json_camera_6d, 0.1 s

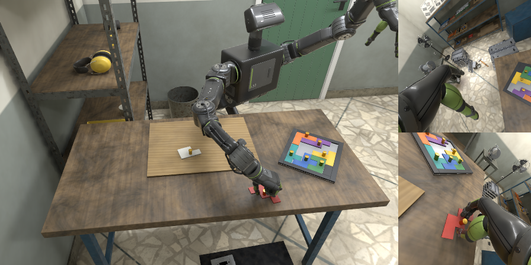R 239 215 1009, 1 76 65, 100 -4 3, 30, tips 15 24 125, 23 69 125, 7 69 125, -10 40 66, -21 39 60. L 675 -309 1017, 0 76 64, -54 -54 64, 96, tips 15 12 123, 21 -106 124, 4 -106 125, -13 -107 122, -28 -104 102. Base. Camera 1687, -1 -76 -64
{"right": {"position": [0.239, 0.215, 1.009], "rotation": [-0.048, -0.647, 0.761, 0.999, -0.035, 0.033], "gripper": 0.030, "thumb": [0.015, 0.024, 0.125], "index": [0.023, 0.069, 0.125], "middle": [0.007, 0.069, 0.125], "ring": [-0.010, 0.040, 0.066], "little": [-0.021, 0.039, 0.060]}, "left": {"position": [0.675, -0.309, 1.017], "rotation": [-0.841, 0.347, -0.416, -0.542, -0.543, 0.642], "gripper": 0.096, "thumb": [0.015, 0.012, 0.123], "index": [0.021, -0.106, 0.124], "middle": [0.004, -0.106, 0.125], "ring": [-0.013, -0.107, 0.122], "little": [-0.028, -0.104, 0.102]}, "base": [0.000, 0.000, 0.000]}

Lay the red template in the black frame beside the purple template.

{"right": {"position": [0.239, 0.215, 1.009], "rotation": [-0.049, -0.648, 0.760, 0.999, -0.036, 0.033], "gripper": 0.013, "thumb": [0.015, 0.037, 0.125], "index": [0.023, 0.058, 0.125], "middle": [0.007, 0.057, 0.125], "ring": [-0.010, 0.040, 0.066], "little": [-0.021, 0.039, 0.059]}, "left": {"position": [0.675, -0.310, 1.017], "rotation": [-0.841, 0.346, -0.417, -0.542, -0.542, 0.642], "gripper": 0.096, "thumb": [0.015, 0.012, 0.123], "index": [0.021, -0.106, 0.124], "middle": [0.004, -0.106, 0.125], "ring": [-0.013, -0.107, 0.122], "little": [-0.028, -0.104, 0.102]}, "base": [0.000, 0.000, 0.000]}
